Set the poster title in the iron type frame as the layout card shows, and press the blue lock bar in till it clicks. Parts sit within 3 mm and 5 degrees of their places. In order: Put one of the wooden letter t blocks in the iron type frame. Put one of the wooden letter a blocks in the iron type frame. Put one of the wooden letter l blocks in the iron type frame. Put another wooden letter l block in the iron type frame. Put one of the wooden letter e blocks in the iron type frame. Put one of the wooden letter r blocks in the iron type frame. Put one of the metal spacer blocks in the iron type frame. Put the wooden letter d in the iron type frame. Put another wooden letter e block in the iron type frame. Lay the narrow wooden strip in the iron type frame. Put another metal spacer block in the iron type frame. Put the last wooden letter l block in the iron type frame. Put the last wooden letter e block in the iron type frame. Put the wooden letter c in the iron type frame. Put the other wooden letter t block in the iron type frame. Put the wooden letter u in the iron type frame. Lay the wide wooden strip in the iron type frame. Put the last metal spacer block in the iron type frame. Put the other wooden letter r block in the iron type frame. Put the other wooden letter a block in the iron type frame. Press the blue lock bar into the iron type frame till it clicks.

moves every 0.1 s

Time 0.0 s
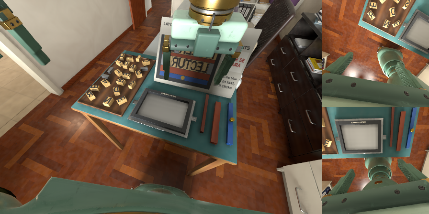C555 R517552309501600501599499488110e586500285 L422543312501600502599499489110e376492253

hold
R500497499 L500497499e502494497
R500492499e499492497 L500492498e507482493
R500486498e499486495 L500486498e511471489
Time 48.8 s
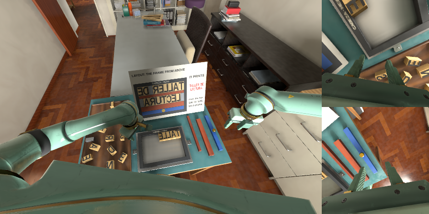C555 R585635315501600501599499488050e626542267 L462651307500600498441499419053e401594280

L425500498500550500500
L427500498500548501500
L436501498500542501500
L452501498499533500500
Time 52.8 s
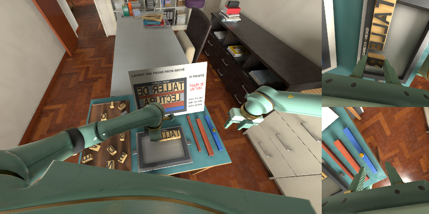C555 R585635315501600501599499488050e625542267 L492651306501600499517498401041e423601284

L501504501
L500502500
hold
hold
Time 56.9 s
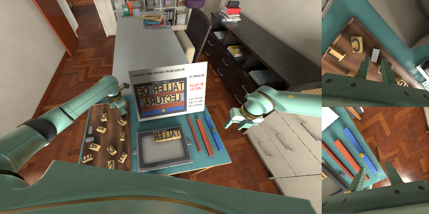C555 R585635315501600501599499488050e626542267 L443653347502600500568498427029e402590287

L500515500
L500520500500499500500
L500519500
L500513500
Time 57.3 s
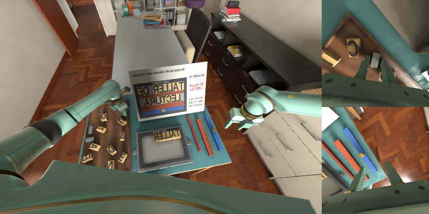C555 R585635315501600501599499488050e626542267 L443660347502600499569498427029e405592286

L500507500
L500502500501500500471
hold
hold
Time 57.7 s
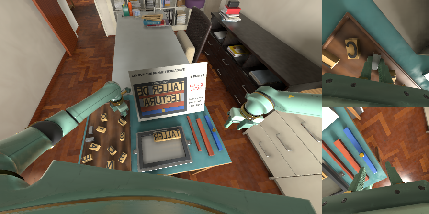C555 R585635315501600501599499488050e626542267 L443661347502600500569499427017e405593286

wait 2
L500495500
L500490499
L501481499
L503476497500498500500
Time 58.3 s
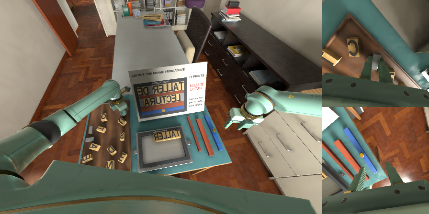C555 R585635315501600501599499488050e626542267 L443657347502600501569499427017e404592286

L511477489499492500500
L522483479499485500500
L535491465499476500500
L546496454500469500500e510515488
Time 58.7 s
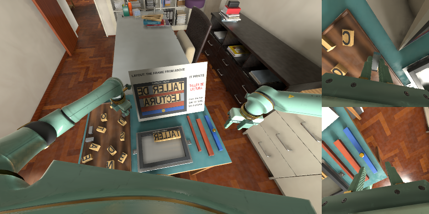C555 R585635315501600501599499488050e626542267 L452650339502600501582499443017e402592285

L552500448500465500500e517520487
L554500447499464500500e522520488
L552501448499465500500e526520489
L549501452499467500500
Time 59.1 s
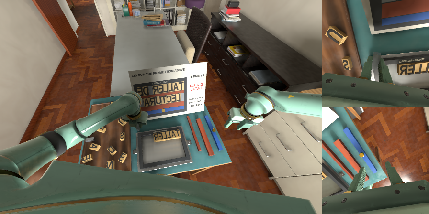C555 R585635315501600501599499488050e626542267 L473650319501600502600499490017e411600280

L538505463500474499500
L526508475500482499500
L513509487500491499500
L504507495500497500500
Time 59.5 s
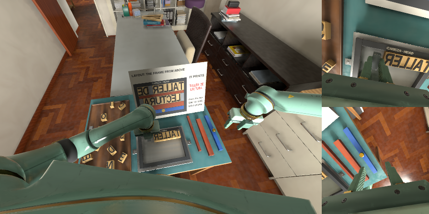C555 R585635315501600501599499488050e625542267 L485653308501600502598499518017e418605276

hold
L500501500
hold
hold
L500502500
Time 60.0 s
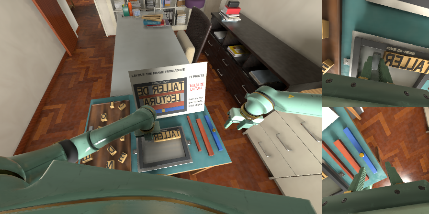C555 R585635315501600501599499488050e626542267 L485654308501600502598499518017e419605275

L499506500
L499512500
L500515501
L501513501
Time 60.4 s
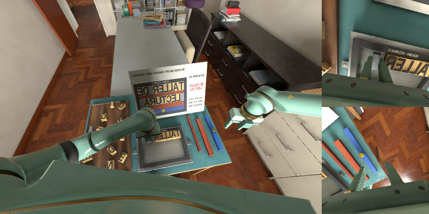C555 R585635315501600501599499488050e626542267 L485658308501600502598499518017e419606274

L501509502
L501504502
L501501501
hold
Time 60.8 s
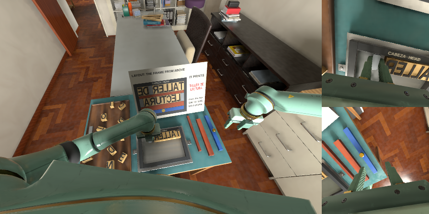C555 R585635315501600501599499488050e626542267 L486661309501600502598499518017e420606274

hold
hold
L500499500500500500515
L500500500500500500506
hold
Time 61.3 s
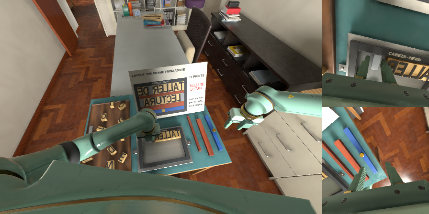C555 R585635315501600501599499488050e626542267 L486661309501600502598499518023e420606274

hold
L500497500
L499492500
L497486499500501500500
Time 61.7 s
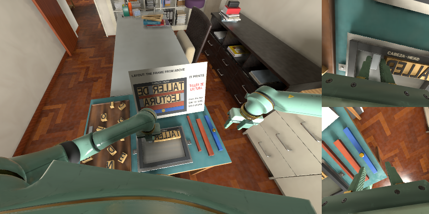C555 R585635315501600501599499488050e626542267 L485660309501600502598499518023e420606274

L493480497500503500500
L480479493500510500500
L462484488499520500500
L445492482499529500500
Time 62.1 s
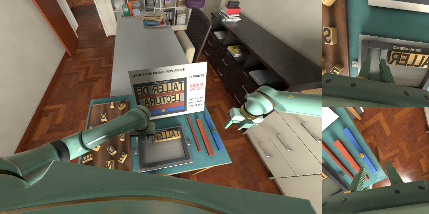C555 R585635315501600501599499488050e625542267 L477652306501600502600499503023e410603274

L435497478499535500500
L431499477500538500530
L431499477500538501500
L440500481500532501500
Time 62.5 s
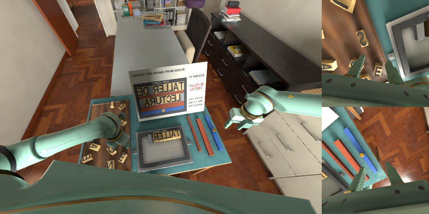C555 R585635315501600501599499488050e626542267 L450651296502600501588499453053e384588264

L456501486499523501500
L474502492499514500500
L489502496500507500500
L497502499
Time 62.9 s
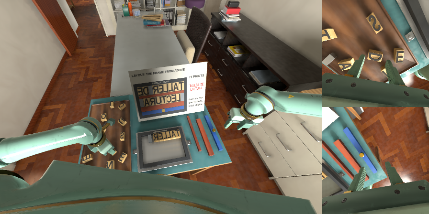C555 R585635315501600501599499488050e626542267 L438652292502600500575499434053e374577259

hold
L500500499
hold
hold
L500503500500499500500
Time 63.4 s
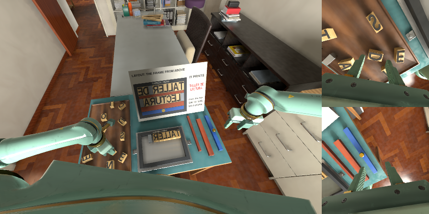C555 R585635315501600501599499488050e626542267 L437652291502600501575499433053e374577259

L500507499
L500513499499499500500
L500517499
L500515500
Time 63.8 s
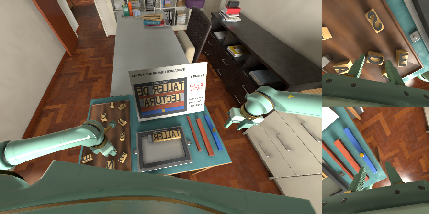C555 R585635315501600501599499488050e626542267 L438658291502600499575498434053e375580259

L500509500
hold
L500501500501500500460
L500500500501500500460
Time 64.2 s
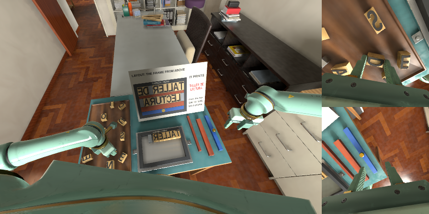C555 R585635315501600501599499488050e626542267 L437660291502600500575499434041e376581258

L500500500500500500460
L500500500500500500490
L500499500500500500490
L500495499500500500490
L500490499
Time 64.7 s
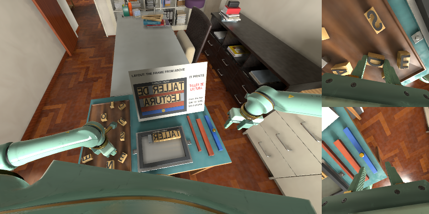C555 R585635315501600501599499488050e626542267 L437659291502600500575499434041e376580258

L500482500
L503476501500501500500e497494503
L515478505500507500500
L530484509500513500500
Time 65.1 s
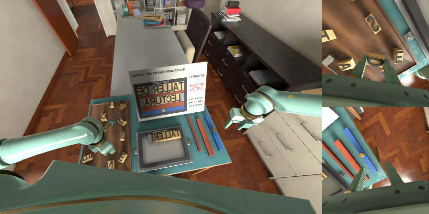C555 R585635315501600501599499488050e626542267 L440651292502600500573499432041e375579260

L548491515500521500500
L562496520500528500500
L568499522500531500500
L566500521500530500500
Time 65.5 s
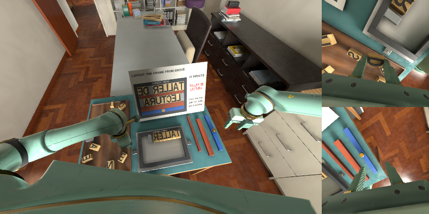C555 R585635315501600501599499488050e626542267 L463649299502600499544499410041e394593273

L552503516500524500500
L536506511500516500500
L518507506501508499500
L506507502501503499500
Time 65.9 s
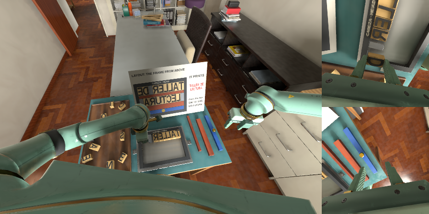C555 R585635315501600501599499488050e625542267 L479651304501600499519499402041e410598281

hold
hold
hold
L500503499
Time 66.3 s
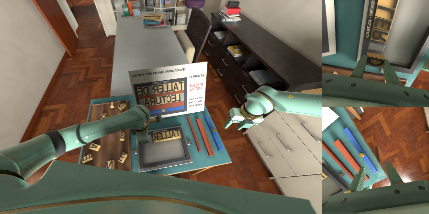C555 R585635315501600501599499488050e626542267 L479652304501600499518499402041e410599281

L500506499
L500511499
L500514500e503506492
L502512500
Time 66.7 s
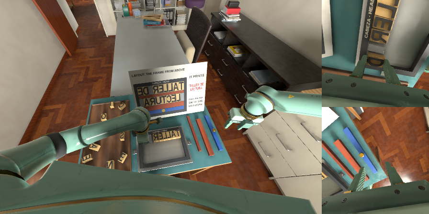C555 R585635315501600501599499488050e626542267 L479656304501600499518499402041e411600279

L504508501
L508504503
L510501504
L508500503
